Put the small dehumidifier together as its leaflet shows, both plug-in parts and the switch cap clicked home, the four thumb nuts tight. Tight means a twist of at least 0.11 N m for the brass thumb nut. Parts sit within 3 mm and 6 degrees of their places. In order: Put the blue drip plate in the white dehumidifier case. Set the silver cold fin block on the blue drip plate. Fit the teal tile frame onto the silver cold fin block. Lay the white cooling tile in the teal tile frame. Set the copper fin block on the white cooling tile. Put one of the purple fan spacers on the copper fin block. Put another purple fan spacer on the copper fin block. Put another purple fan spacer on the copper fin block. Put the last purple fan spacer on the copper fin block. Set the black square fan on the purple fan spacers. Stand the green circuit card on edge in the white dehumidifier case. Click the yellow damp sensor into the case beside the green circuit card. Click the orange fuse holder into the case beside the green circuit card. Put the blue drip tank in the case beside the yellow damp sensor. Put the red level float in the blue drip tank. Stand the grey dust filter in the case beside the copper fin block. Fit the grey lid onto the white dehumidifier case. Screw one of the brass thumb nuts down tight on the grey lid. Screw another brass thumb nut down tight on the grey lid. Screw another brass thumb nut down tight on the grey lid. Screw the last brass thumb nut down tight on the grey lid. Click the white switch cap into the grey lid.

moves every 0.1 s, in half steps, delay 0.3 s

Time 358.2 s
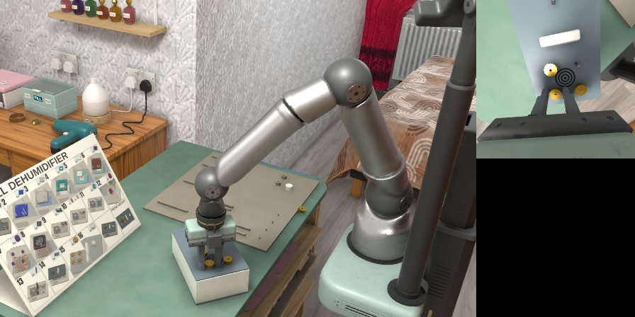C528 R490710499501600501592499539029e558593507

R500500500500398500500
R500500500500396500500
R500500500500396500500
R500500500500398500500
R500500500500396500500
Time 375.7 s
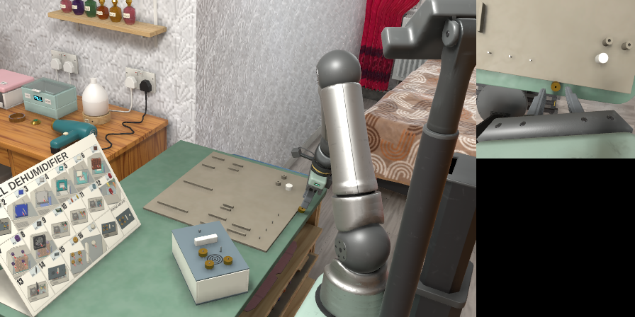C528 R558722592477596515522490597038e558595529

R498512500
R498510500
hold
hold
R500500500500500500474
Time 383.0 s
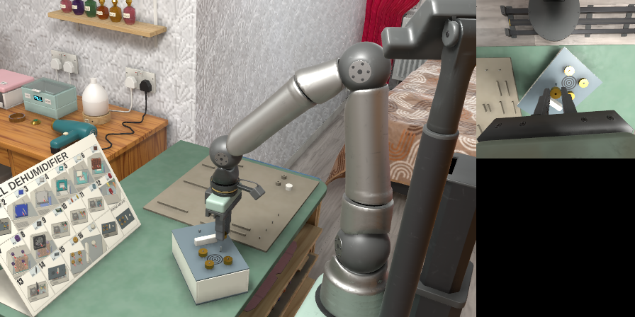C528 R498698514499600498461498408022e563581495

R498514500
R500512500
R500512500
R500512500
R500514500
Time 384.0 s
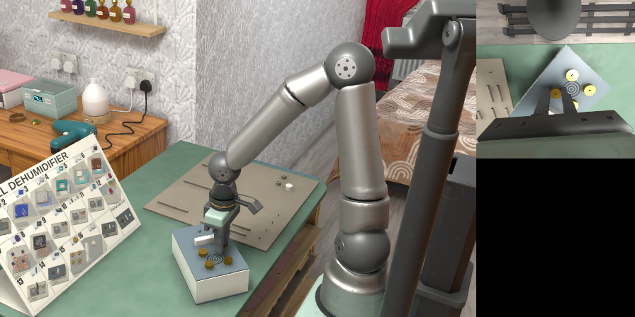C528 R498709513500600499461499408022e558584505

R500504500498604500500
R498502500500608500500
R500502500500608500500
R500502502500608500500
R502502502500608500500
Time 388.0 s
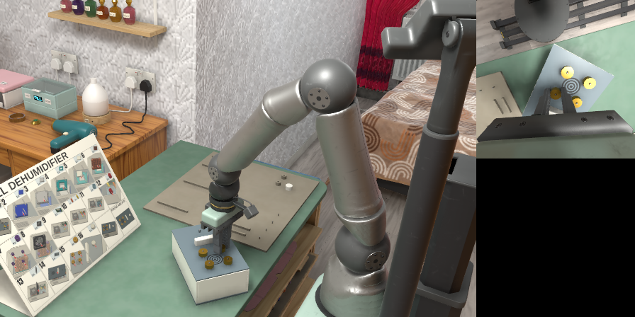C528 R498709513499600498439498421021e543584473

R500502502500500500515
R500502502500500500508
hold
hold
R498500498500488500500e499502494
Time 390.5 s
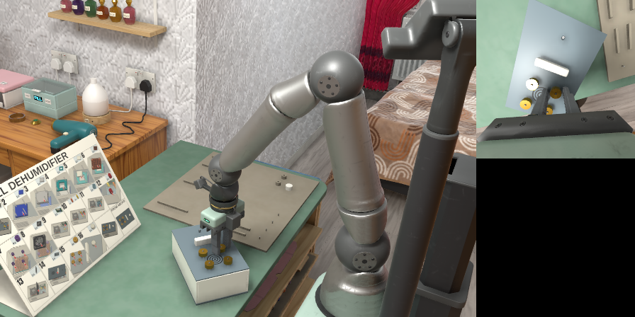C528 R496709514500600501557499582029e548583484

R500500500500394498500
R500500500502394500500
R500500500500394500500
R500500500500394500500
R500500500500394500500
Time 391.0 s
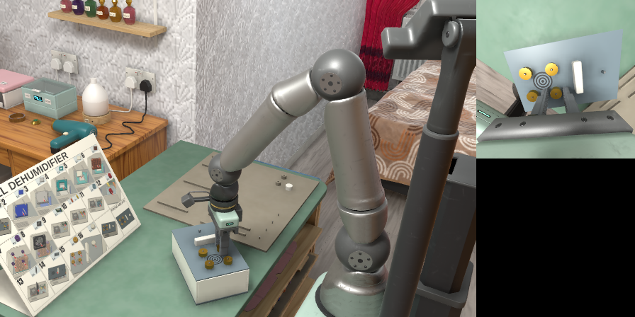C528 R496709513499600501460499592029e549583486

R500500500500396500500
R500500500500394500500
R500500500500394500500
R500500500500394500500
R500500500500404500500
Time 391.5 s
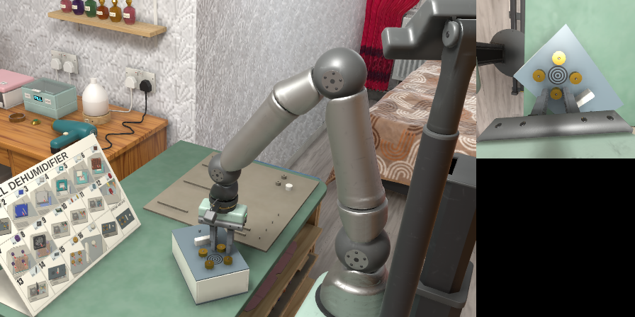C528 R497709513498600500401498514029e550583488

R500500500500436500500
R500500500500464500500
R500500500500476500500
R500500500500476500500
R500500500500476500500
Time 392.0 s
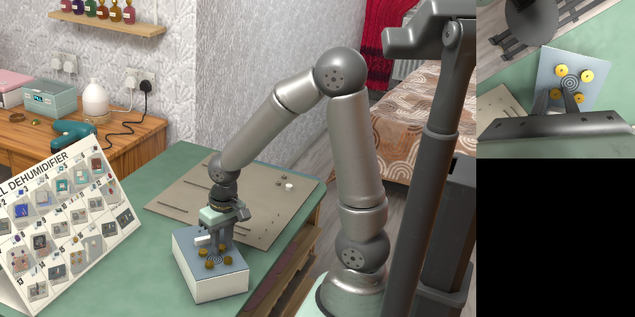C528 R498709513499600499426499432029e551583490

R500500500500476500500
R500500500500476500500
R500502500500476500500e507500517
R500502500500476500500e515502535
R502500500500474500500e520504543
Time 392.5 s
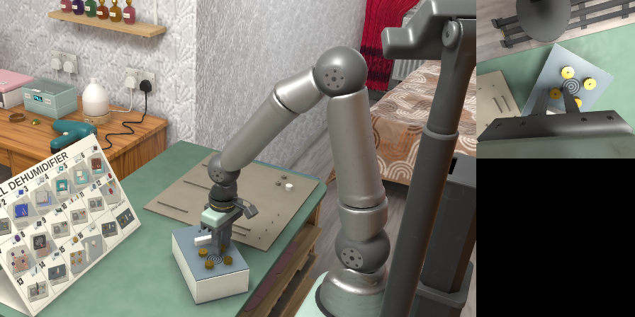C528 R498709513500600499445499417029e551583491

R500500500500472500500e519504545
R500500500498472500500e519506547
R500500500498472500500e521510550
R500500500500472500500e521512550
R498500498500474502500e519514551
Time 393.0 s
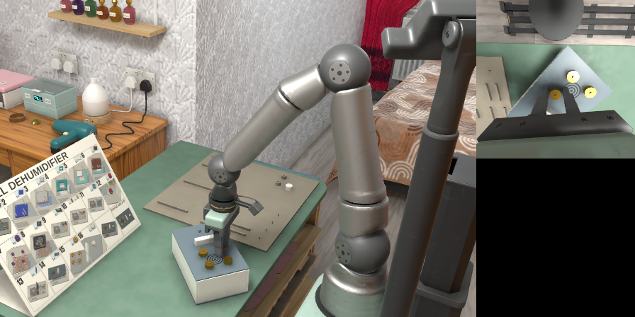C528 R498709513500600499467499406029e555583499

R498500498500476502500e517514549
R500500500500484500500
hold
hold
R500500500500500500484
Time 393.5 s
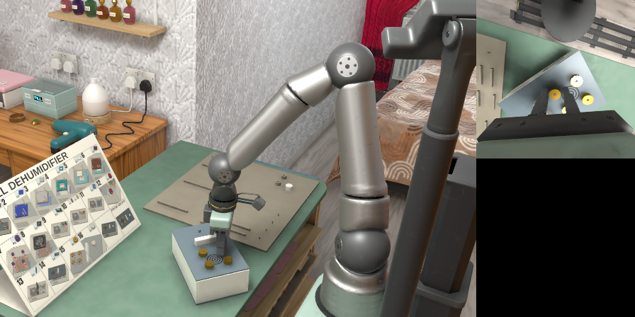C528 R498709513500600499492499400029e560587513

hold
hold
hold
hold
hold
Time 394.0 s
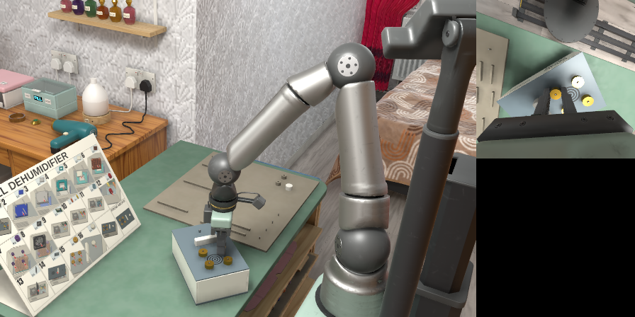C528 R498709514500600499495499400021e561587514

R500500498500546500500e499498494
R500500498500590500500
R498500500500604500500
R498500500500606500500
R498500500500606500500
R500500500500606500500
R500500500500606500500
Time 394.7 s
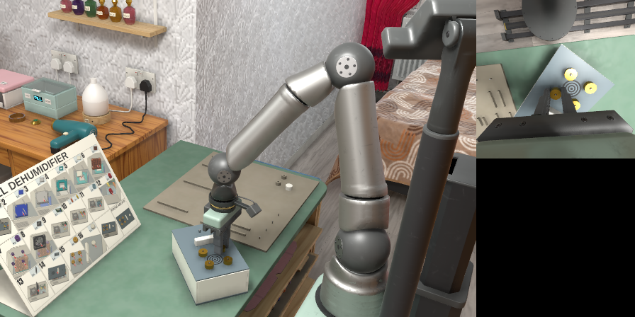C528 R498709513499600499444499417021e559586509

R500500500500606500500
R500500500500606500500
R500500500500606500500
R500500500500606500500
R502500500500606500500
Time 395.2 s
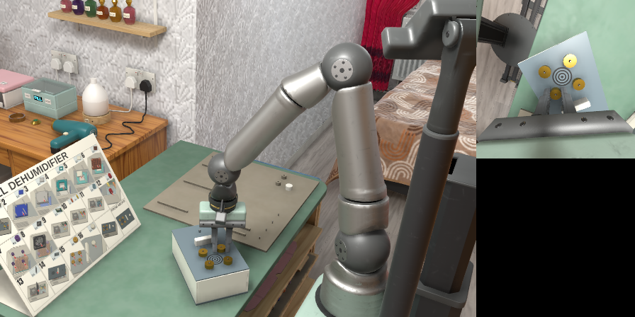C528 R497709512498600500400498504021e556584502

R502500500500606500500
R502498500500604500500
R502500500500606500500
R502500500500606498500
R502500500500606498500
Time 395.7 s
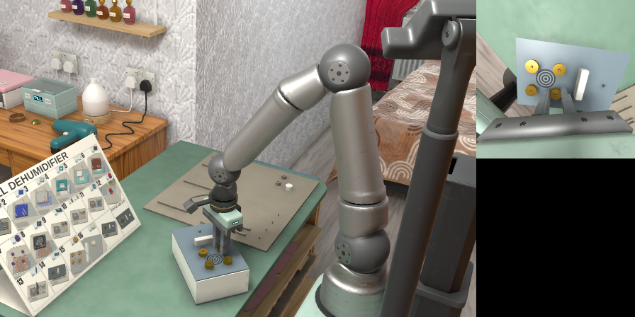C528 R496709513499600501452498588021e554583497

R502500498500606500500
R502500498500606500500
R502500498498604500500
R502500498498604500500
R502500498500606500500
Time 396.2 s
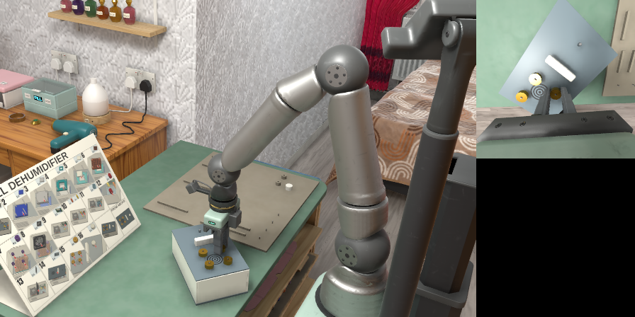C528 R496709514500600502550498587021e553583494

R502498498500606500500
R502498498498606500500
R502498498498606500500
R502498498500606500500
R500498498500606500500
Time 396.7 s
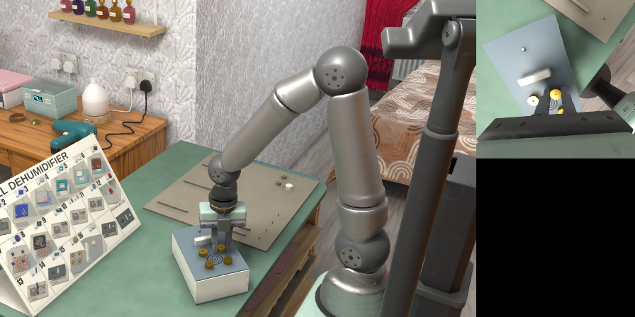C528 R497709515501600501600499504021e551583491

R500498498500606500500e500500500
R500498498500606500500
R500498500500604500500
R498498500500606500500
R498498500500600500500
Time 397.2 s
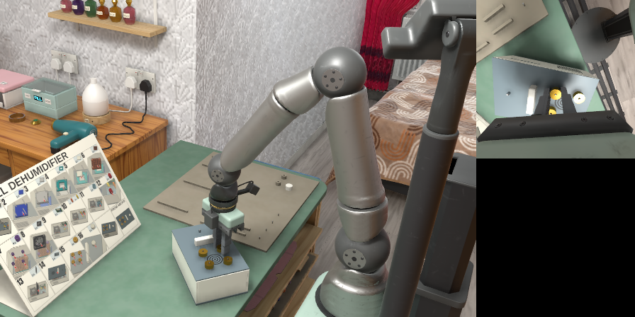C528 R498709514501600499555499417021e551582490

R498498500500570500500e496500487
R500500500500540500500e491500476
R500500500500528500500e487502468
R500500500500524500500e483502463
R500500500500524500500e482504461
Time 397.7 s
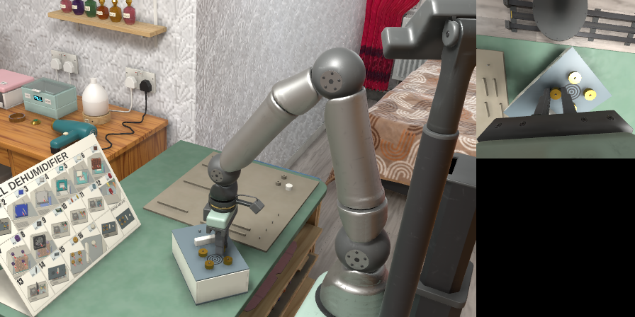C528 R498709513500600499469499405021e549583487

R500500500500524500500e480504461
R500500500500524500500e480506461
R500500500500524500500e480508461
R500498502500520500500e483508465
hold
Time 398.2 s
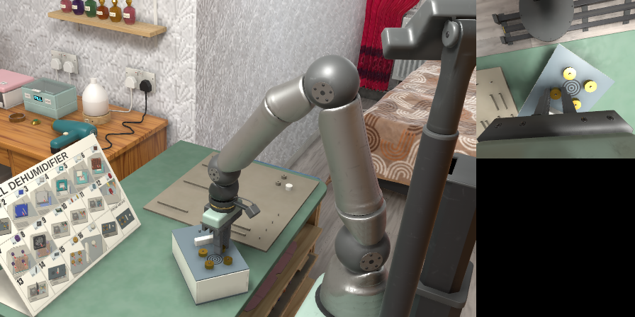C528 R498709513499600498446498416021e545583478

hold
hold
R500498502502500500514
R500498502502500500508
R500498500500500500500
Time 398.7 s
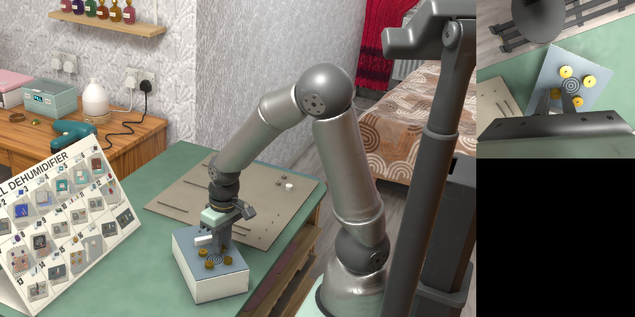C528 R498709513499600498435498424021e541585471

hold
R500502500500484500500e497502495
R500502500500442500500
R500500500500408500500
R502500500500398500500
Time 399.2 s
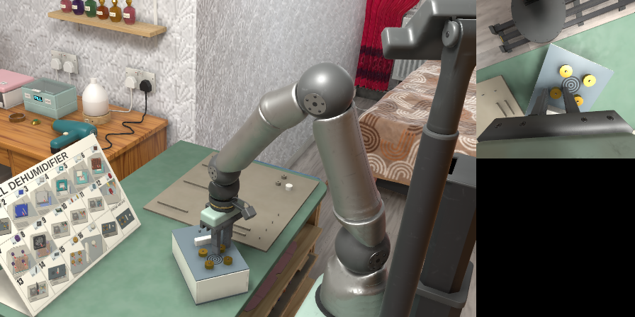C528 R498709513499600499435498424029e541585471

R500500500500396500500
R500500500500396500500
R500500500500396500500
R500500500500396500500
R500500500500396500500
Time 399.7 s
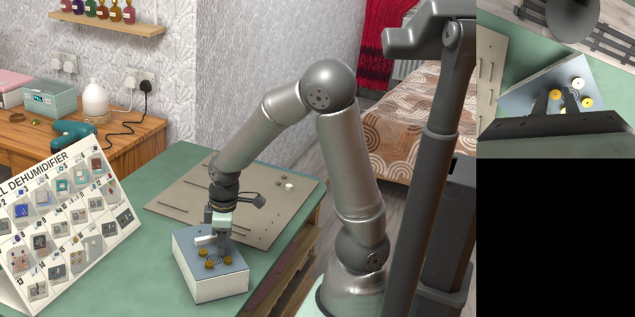C528 R498709514500600498509498400029e543584475

R500500500500396500500
R500500500500398500500
R500498500500396500500
R500498500500396500500
R500500500500398500500
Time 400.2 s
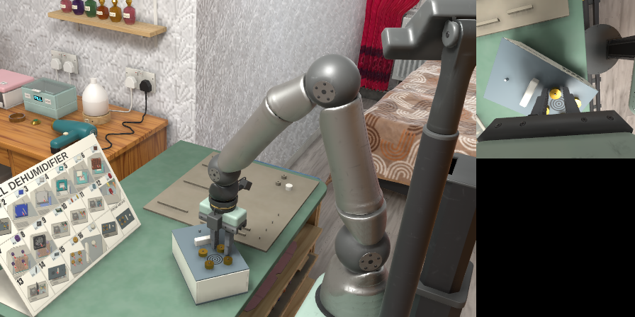C528 R497709514501600500589499454029e546583480

R500500500500398500500
R500500500500396500500
R498500500500396500500
R498502500500396500500
R500500502500396500500
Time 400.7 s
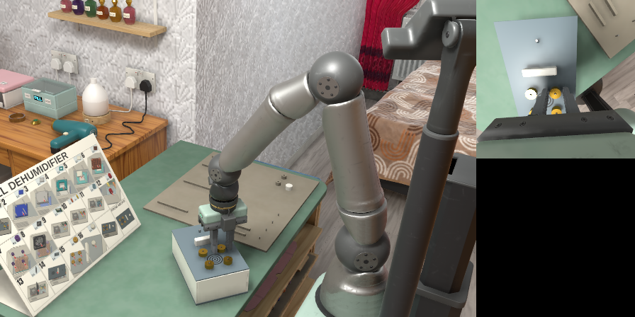C528 R497709514501600501587499550029e548583483

R500500500500396500500
R500500500500396500500
R500500500500396500500
R500500500500396500500
R500500500502398500500
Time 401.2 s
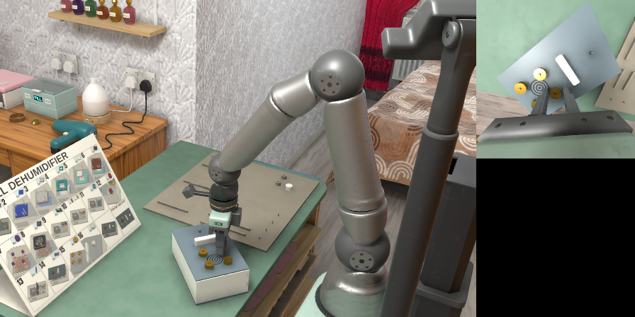C528 R496709513499600501505499600029e549583485

R500500500502396500500
R500500498500396500500
R500500500500396500500
R500500500500396500500
R500500500500396500500
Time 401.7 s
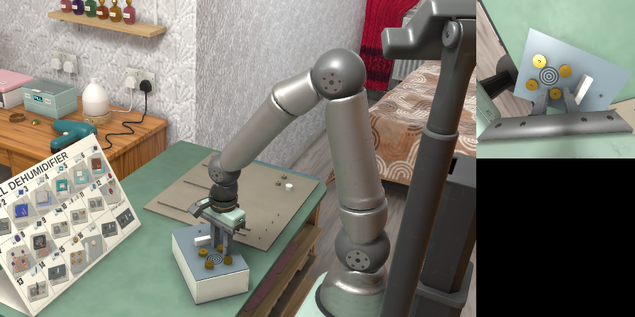C528 R497709513498600501418498558029e550583487

R500500500500396500500
R500500500500398500500
R500500500500398500500
R500500500500408500500
R500500502500440500500
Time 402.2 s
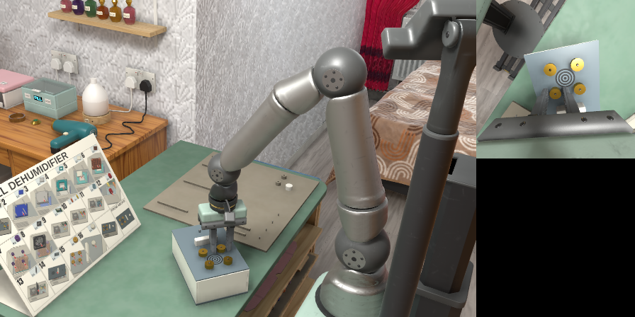C528 R497709513499600499407498462029e551583490

R500500500500466500500e509500520
R502500500500474500500e515502537
R502500502500476500500e518502541
R500500500500476500500e518506541
R500500498500476500500e518506541
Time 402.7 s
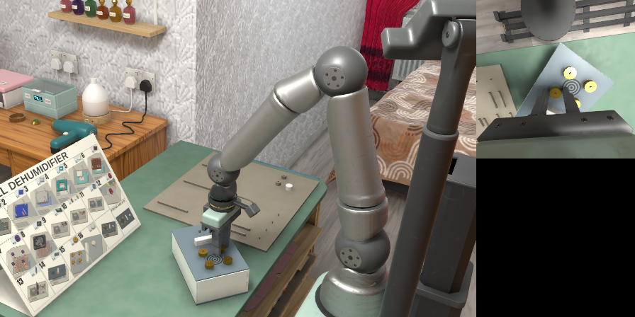C528 R498709513500600499453499411029e552583493

R500500500500476500500e516508541
R498500500500478500500e516510541
R498500500500486502500
hold
hold
